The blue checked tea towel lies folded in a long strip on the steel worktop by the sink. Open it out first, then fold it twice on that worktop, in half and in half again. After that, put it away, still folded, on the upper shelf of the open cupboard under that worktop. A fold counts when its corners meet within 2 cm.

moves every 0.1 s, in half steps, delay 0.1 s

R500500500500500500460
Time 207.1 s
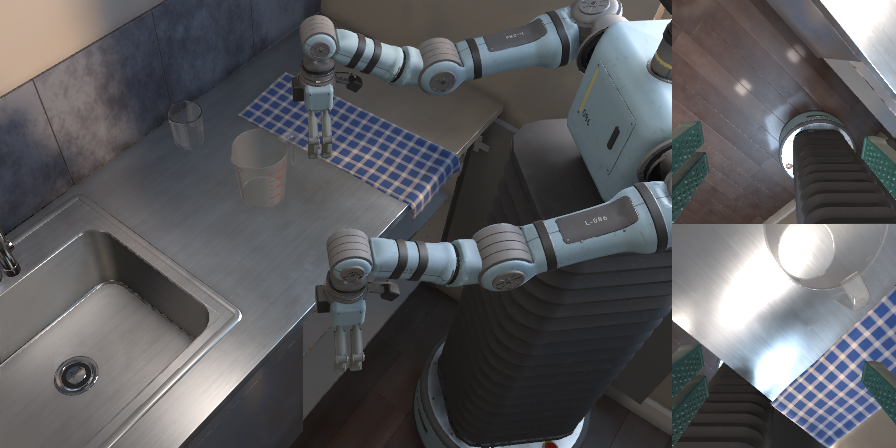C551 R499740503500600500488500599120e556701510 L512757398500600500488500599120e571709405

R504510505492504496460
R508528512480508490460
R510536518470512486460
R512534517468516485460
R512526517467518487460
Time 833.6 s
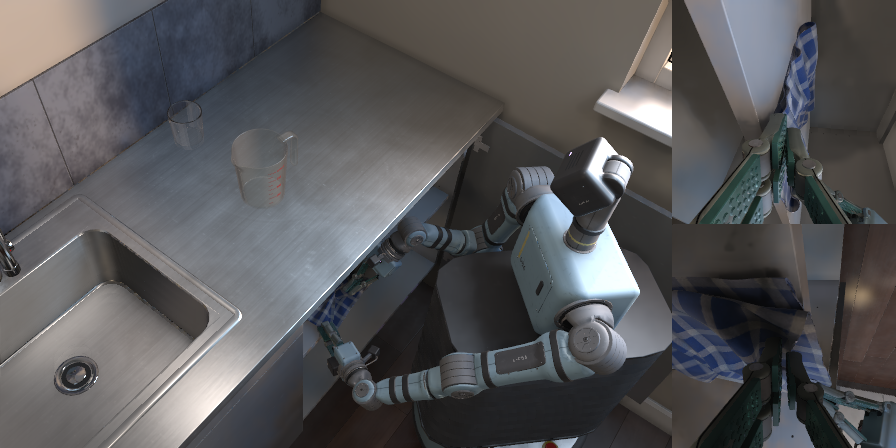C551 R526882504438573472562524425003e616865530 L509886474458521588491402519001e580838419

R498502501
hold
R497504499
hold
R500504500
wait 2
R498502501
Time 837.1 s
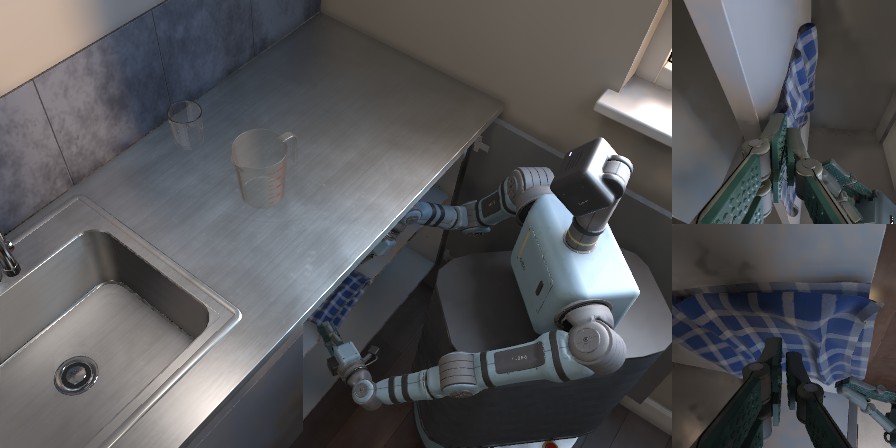C551 R521875517437573474560524424003e610859547 L509886474458521588491402519001e580837419

R474492523
R490498509501502502500
hold
hold
hold
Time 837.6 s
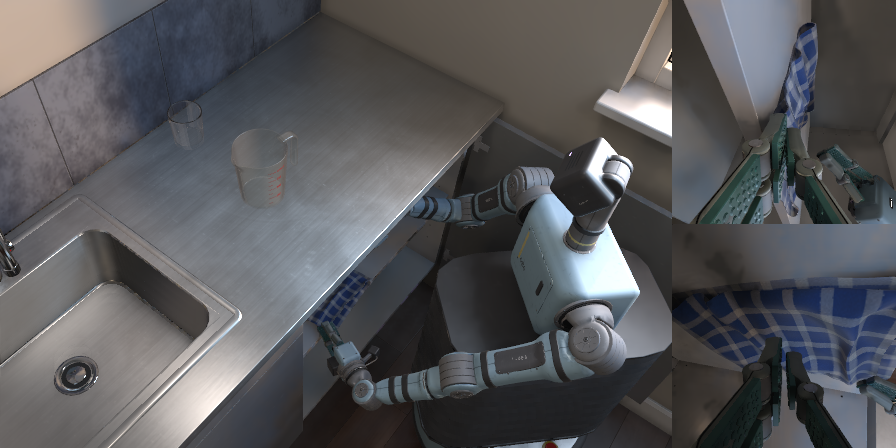C551 R517874521436573475558525423003e606857551 L509886474458521588491402519001e580837419

hold
hold
R497502499
hold
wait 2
R511502501501488496539
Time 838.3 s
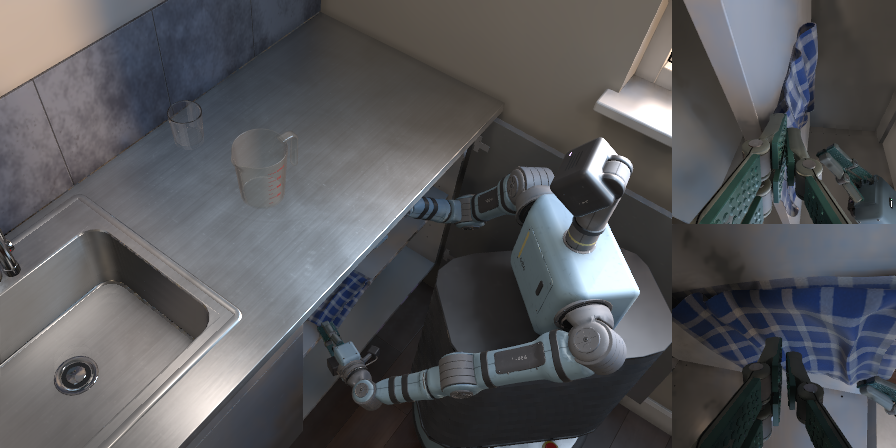C551 R517874521436572475558525423003e606857550 L509886474458521589491402519001e580837419

R523502501502474493500
R530504503501468491500
R530504503501468489500
R530504501501468489500
R530502501501468489500
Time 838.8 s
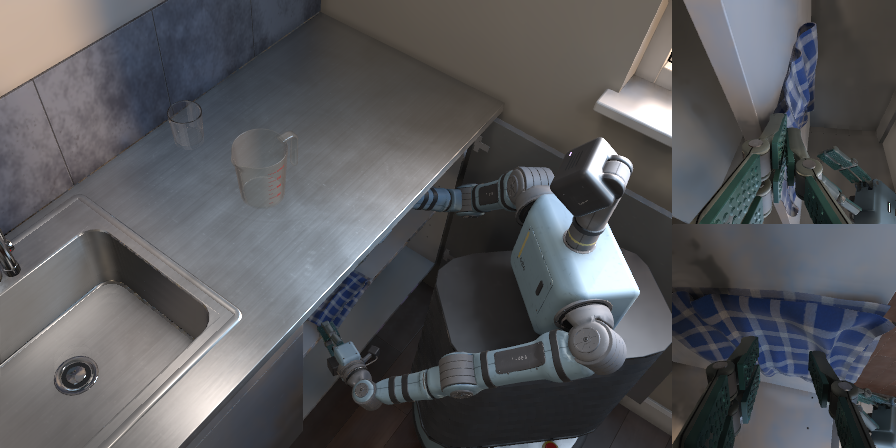C551 R522874521446576464573522436042e607852558 L509886475458521589491402519001e580837419

R530504501499466490500
R527504500499468490500 Le506506500
R520508496500468494500
R514512491502466499500
R511514488503466501500
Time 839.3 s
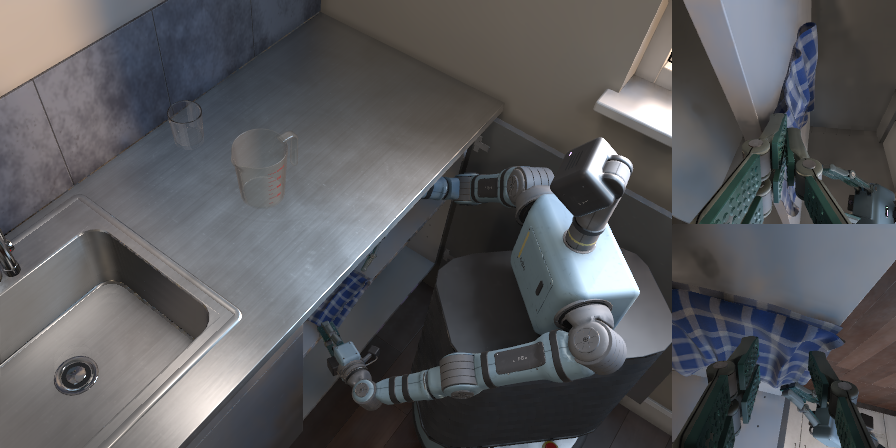C551 R529875521463580452590517460042e606848563 L509886474458521589491402519001e581838419

R509514489503468501500
R509514489501468502500
R509514489501470502500
R504508492501482502500
R501502497502494499500
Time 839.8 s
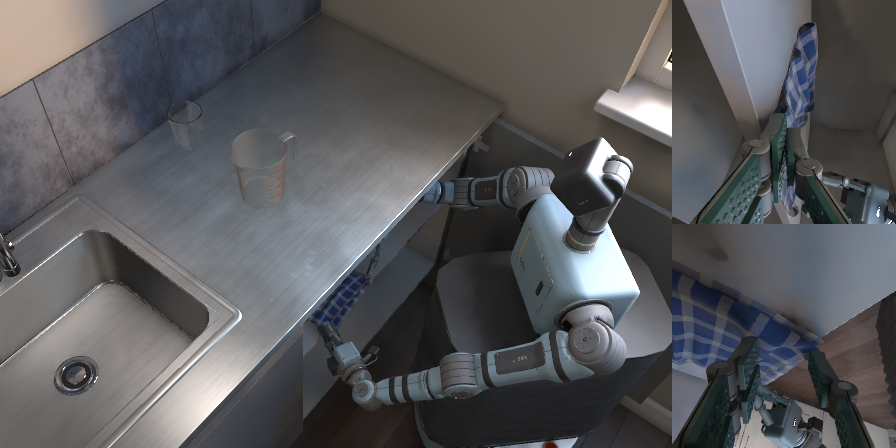C551 R532879518477579444597519488042e602849560 L509886475458521589491402519001e581838419

R500502500
hold
hold
R498506501
R498512501
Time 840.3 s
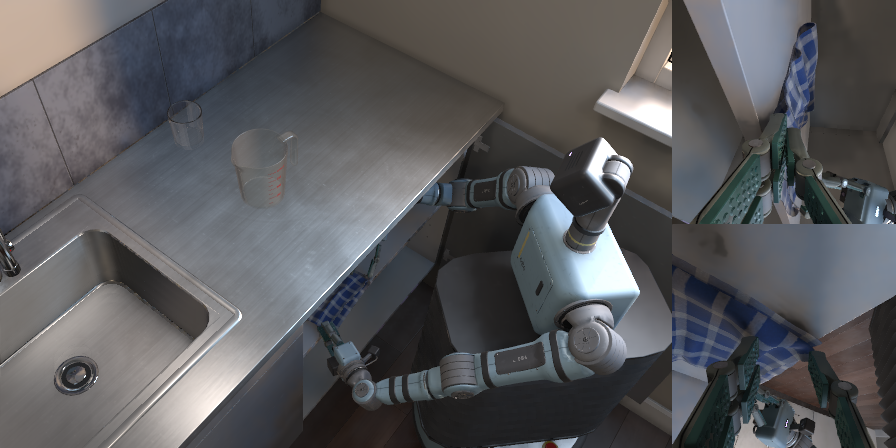C551 R532879518479580444598519491042e601850559 L509886475458521589491402519001e581838419

R497514499
R496514499
R496514501
R498512501
R498508501
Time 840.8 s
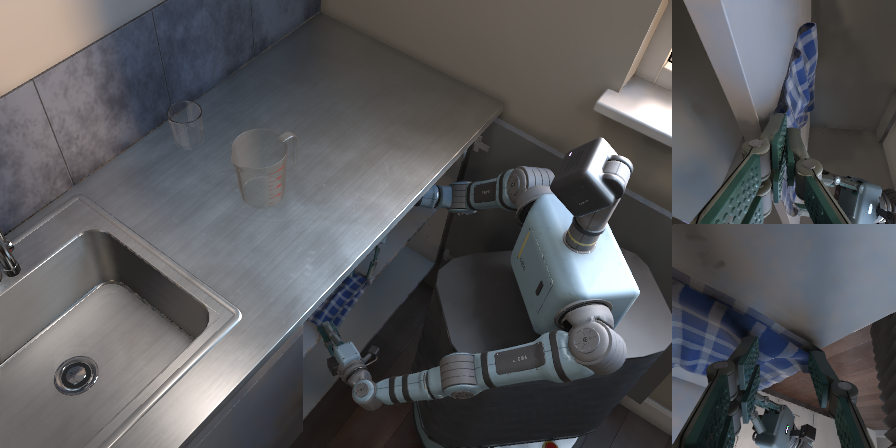C551 R532882518479580444598519491042e602851558 L509886474458521589491402519001e581838419

hold
hold
hold
R500502500
R500506500
R499506498
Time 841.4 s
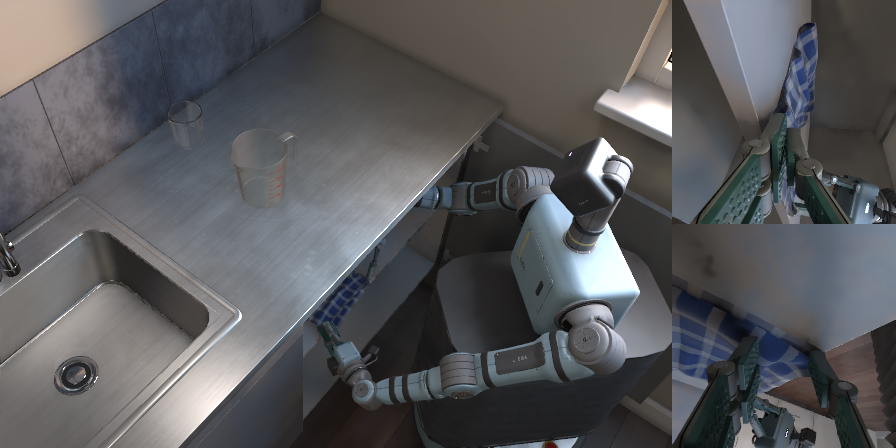C551 R532884518479580444598519491042e602851557 L509886475458521589491402519001e581838419

R499506498
R500506500
hold
hold
R498506501500500500500
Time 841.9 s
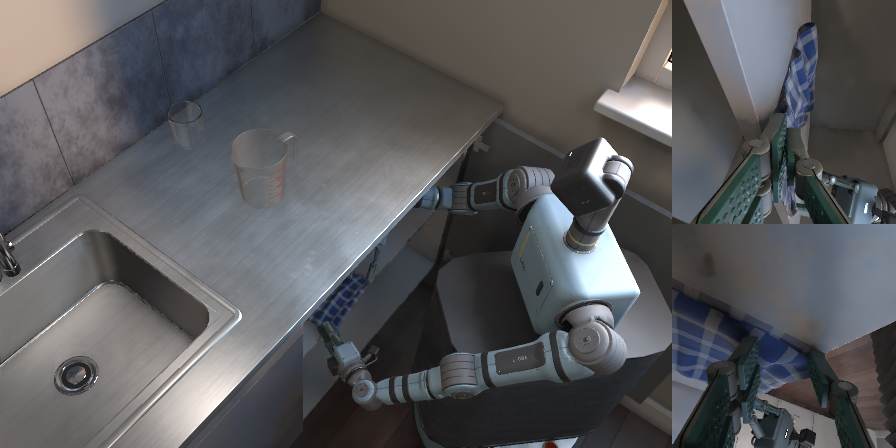C551 R532884518479580444598519491042e602851557 L509886474458521588491402519001e581838419

hold
hold
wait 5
R498506501500500500500
R498506501500502500504
R496506501499508498500
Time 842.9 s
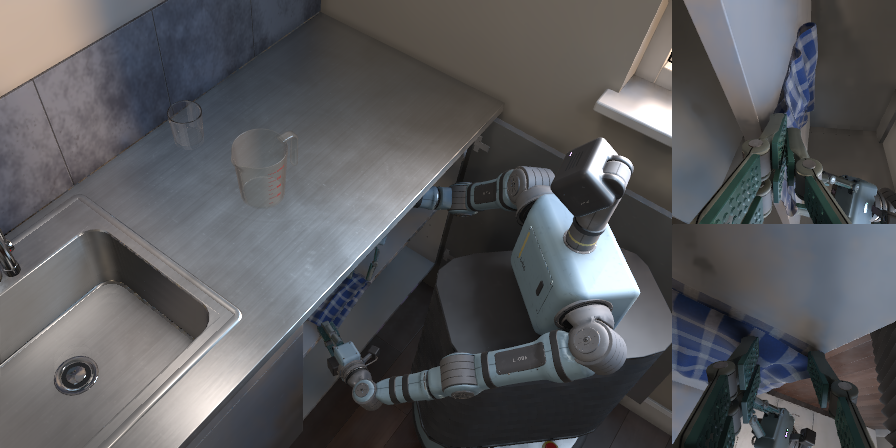C551 R532884518479580443598518490042e602851557 L509886474458521588491402519001e581838419

R494506502499512498507
R493506504499514498500
R495506504499514498503
R495506504499514498500
R493504504499514498503
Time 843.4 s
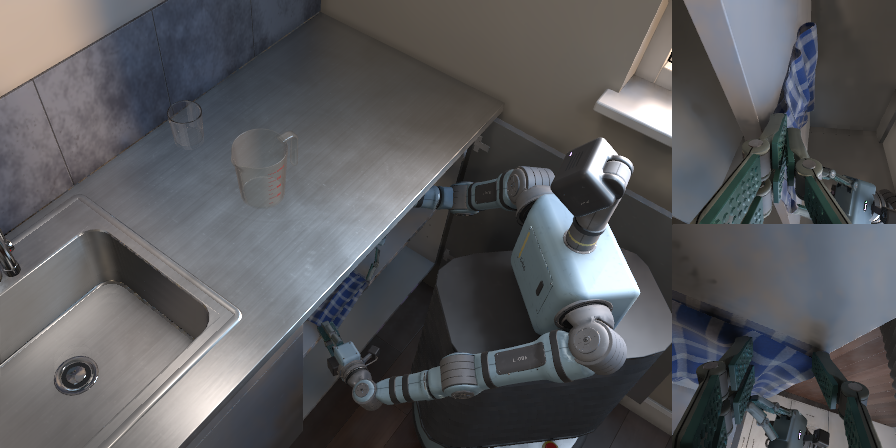C551 R531884518476580444597516481053e603851558 L509886474458521588491402519001e581838419

R493506504499514498500 L500508500
R495506504499510498500
hold
R499506503502502499500
hold
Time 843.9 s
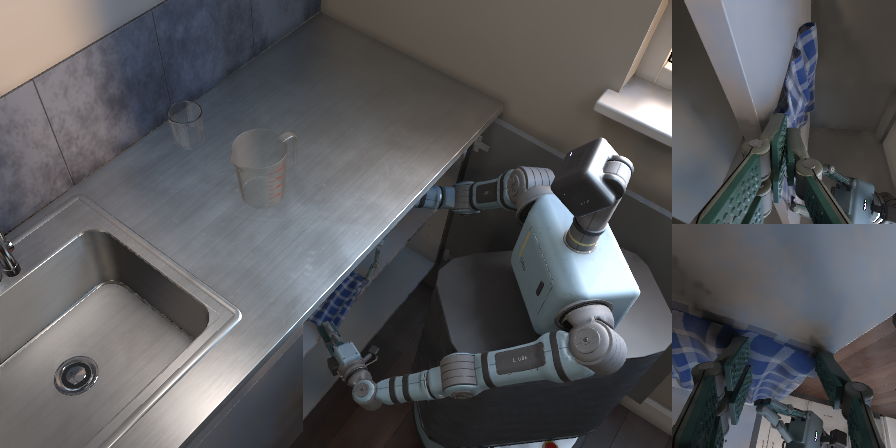C551 R530884519472579446595514472057e604851558 L509886474458521588491402519001e581838419

hold
R498492501 Le515518502
R498484501 Le515518502
R498478501501500502500 Le509508501
R498478501501502502490 L502506499e507504502
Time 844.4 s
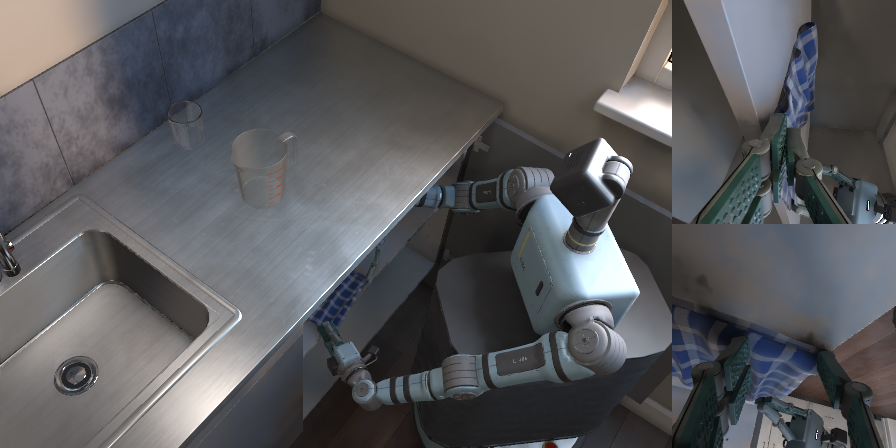C551 R530883519472580447595515472057e604851559 L509886475458521589491402519001e582841419

R490482501501514504460 Le509506501
R478486503500526506460 L500506500
R473490502498532507465
R473490502496534508500
R474490504499534509500
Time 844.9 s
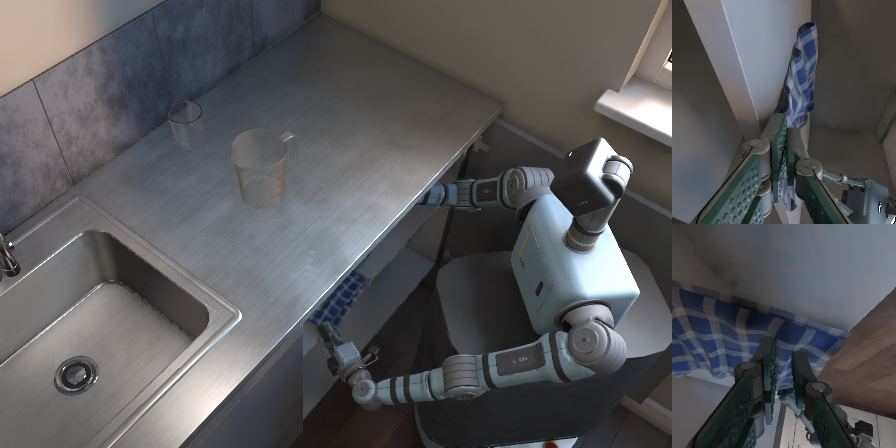C551 R527878520461579452589518458003e605851560 L509886475458521589491402519001e582841419

R476492503499532509500
R473490502499534509500
R473490502499534509500
R473490502498534507500
R476492503498532507500
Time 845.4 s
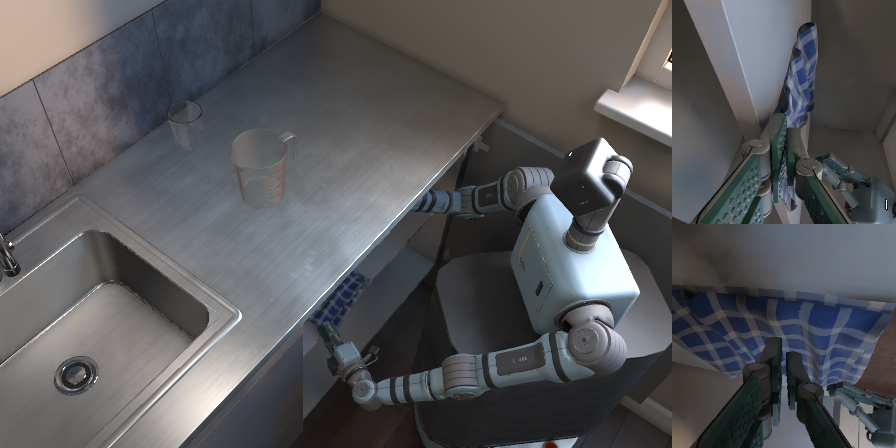C551 R520875520443574466570523432003e607854555 L509886474458521589491402519001e582840419

R484494503499520504500
hold
R500502500501502502500
R500502500
hold
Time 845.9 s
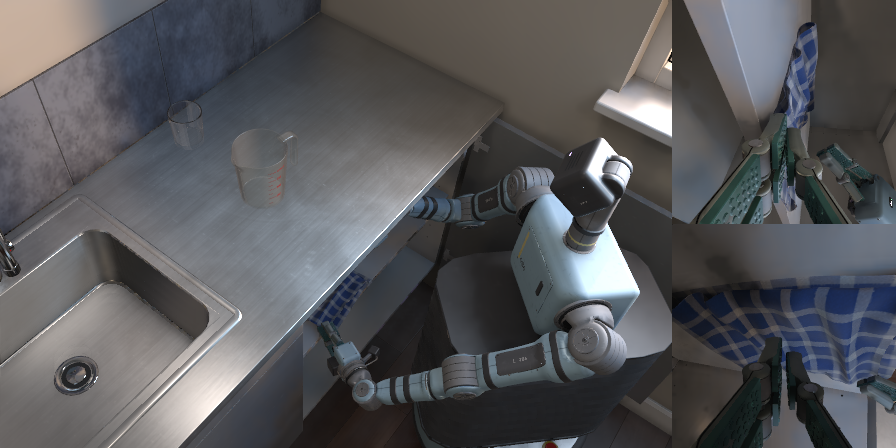C551 R517874521436572475558525423003e607857551 L509886475458521589491402519001e582840419

hold
L500498500
L499488498
L500482500
R499500496 L500478500
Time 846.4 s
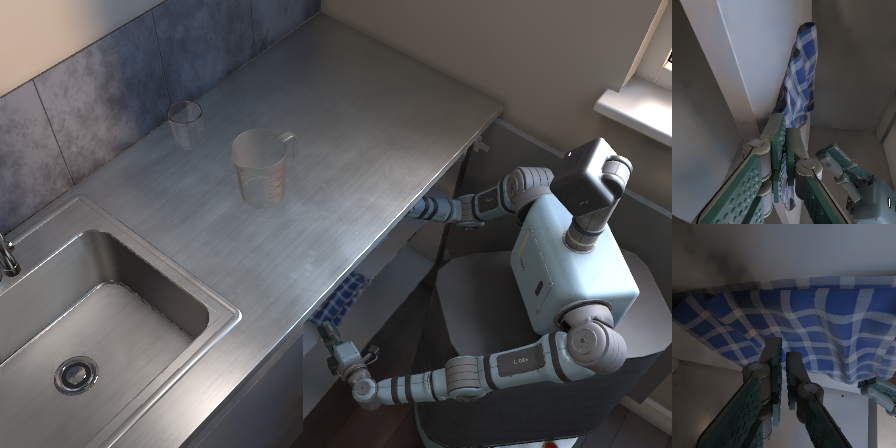C551 R517874521435572475558525422003e607857551 L509885474459522588491402520002e585844420

R488500483500496500500 L500478500
R477498467500492500500 L502478499502502499518
R472498458500490500500 L510480491504506501500
R472496457500490500500 L519484479505510503500
R472496457500490500500 L523486474508512504500
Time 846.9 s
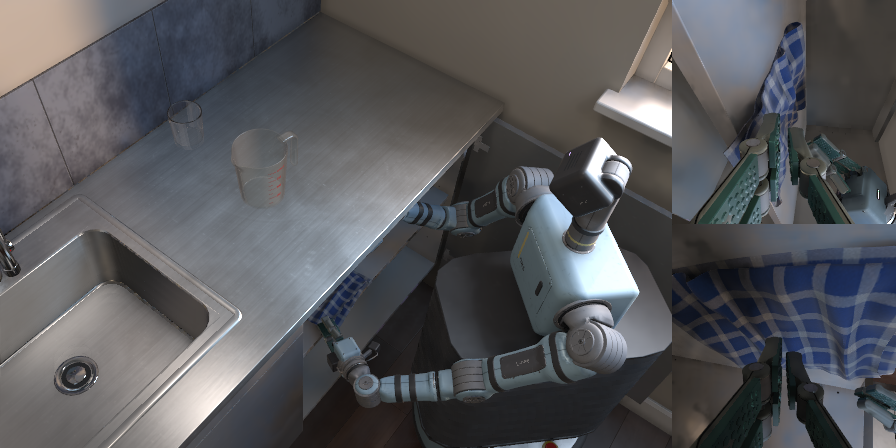C551 R513874515437572472562525425003e602858544 L509880474460521589491402519013e589848420

R472496457500490500500 L523486474508512504520
R472496457500490500500 L522490476507510502500
R472496458501490502500 L522498476504506501500
R472496458501490502500 L520502477504506501500
R472496458500490500500 L520506477503506501500
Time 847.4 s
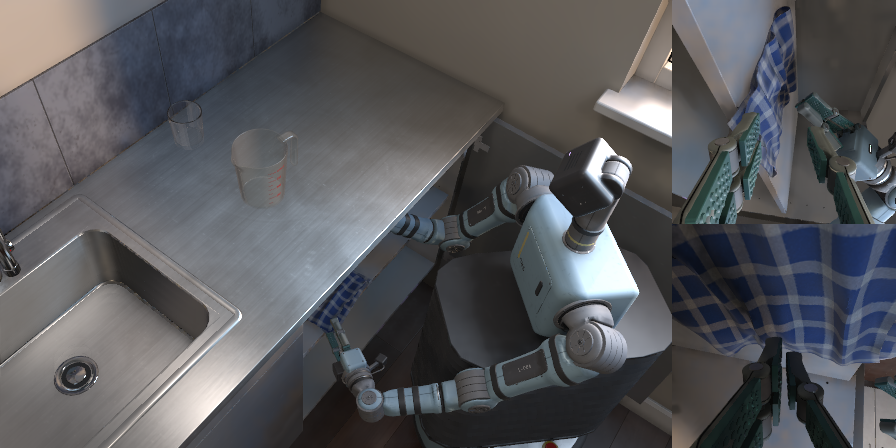C551 R505873504440572466568525431003e593858531 L515877467467516593494401515040e592850415

R472498458500490500500 L512516484498502501500
R473498460500492500500 L508530491493500498500
R483498474 L505540494491498497500
R495498491501498502500 L505538496488498495500
L503524497
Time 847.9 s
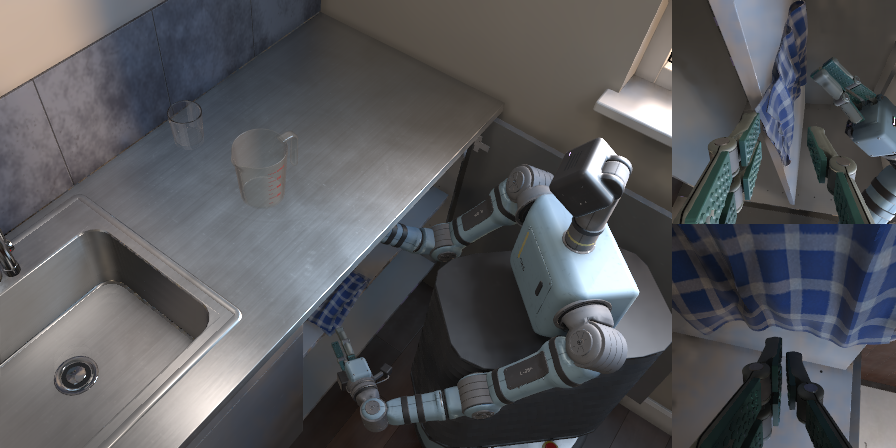C551 R498873494443573462573524437003e586855522 L518883463468519593494402518040e593851413

hold
hold
hold
R505508517498504501500
R510514537498508501500
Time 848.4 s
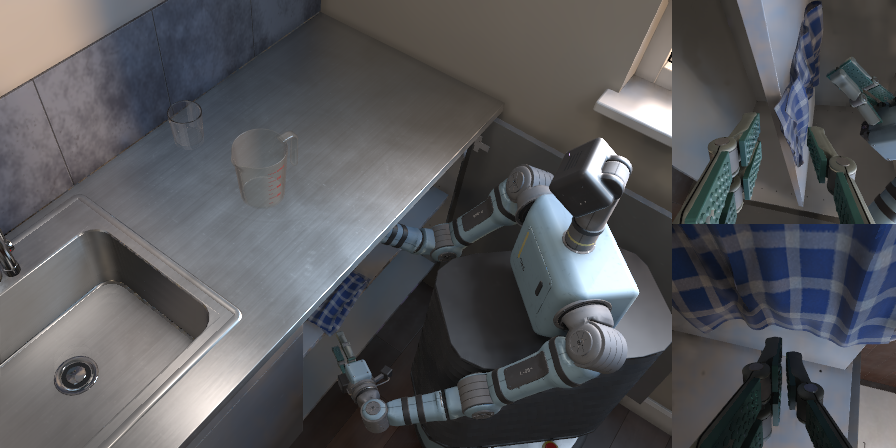C551 R498873494442572462574525437003e586855522 L519886463468523592492403522040e593851413

R513518546498510501500
R514518544500510500500
R508518527
R504518511500504500500
R501518502
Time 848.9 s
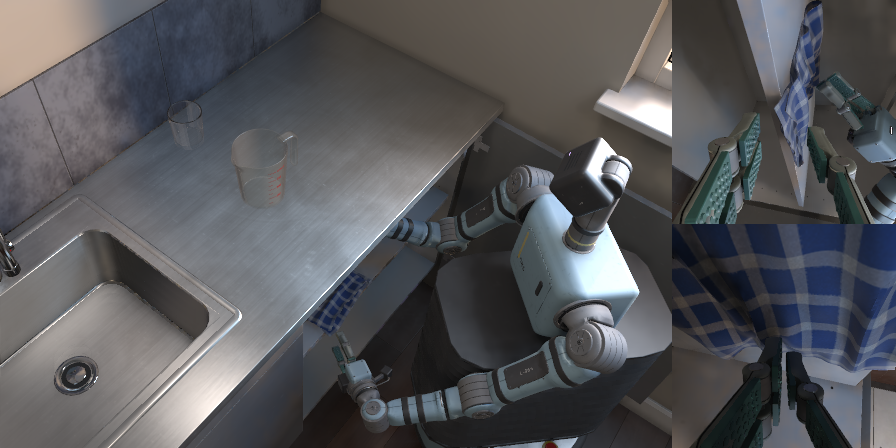C551 R501877504440572465569525432003e592857530 L519886463468523592492403522040e593851413

R503518501
R503518501
R501516502
hold
hold
